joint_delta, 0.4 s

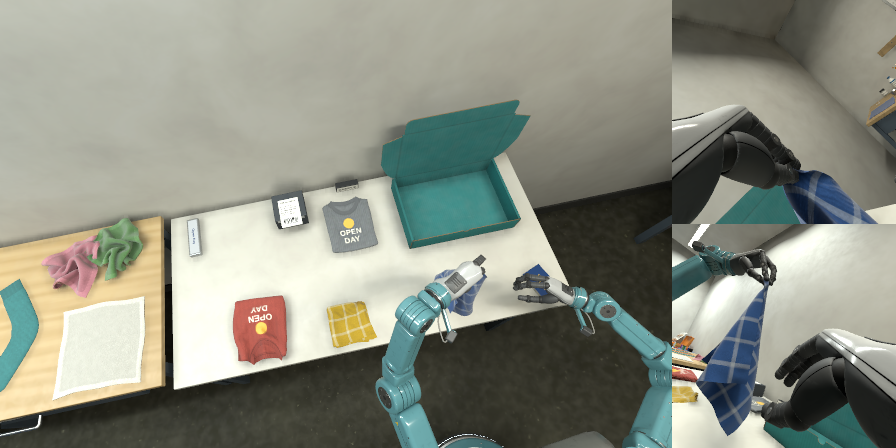R joints 94 58 -58 102 137 -25 -28, 642 -131 185, 22 82 -53, 55 35 76, 33, tips 15 23 124, 21 71 126, 4 71 125. L joints 120 13 -22 63 82 -72 -15, 675 51 416, 36 -65 -67, -32 59 -74, 0, tips 12 -39 125, 21 -46 124, 4 -50 125. Torso joints 72. Base. Camera 430 408 1344, 43 -3 -90, -18 -98 -5

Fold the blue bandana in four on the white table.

R473487514492551482576501t500499500i500500500m500500500 L512500518479535471473500t504485495i499504498m500502498 B500500500
